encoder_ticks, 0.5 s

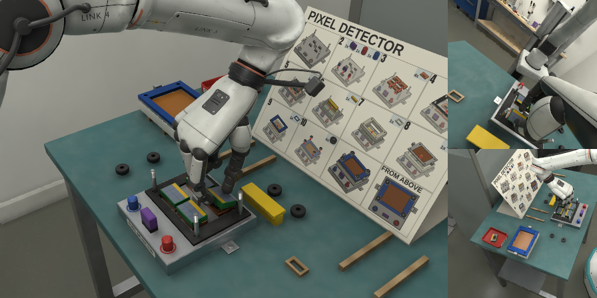R joints 10 33 80 -46 131 134, 537 -100 64, 0 0 -100, -98 22 0, 9, tips 22 46 175, 22 89 177, 9 64 89, -14 61 80, -31 59 72. Torso joints 434. Base. Camera 68 -517 611, 61 52 -59, 64 -77 -2
2164,2426,2953,1524,3541,3578,9,22,46,175,22,89,177,9,64,89,-14,61,80,-31,59,72,434,0,0,2048

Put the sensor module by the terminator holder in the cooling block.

2165,2432,2945,1519,3547,3573,11,22,44,175,22,89,177,9,64,89,-14,61,79,-30,59,73,434,0,0,2048
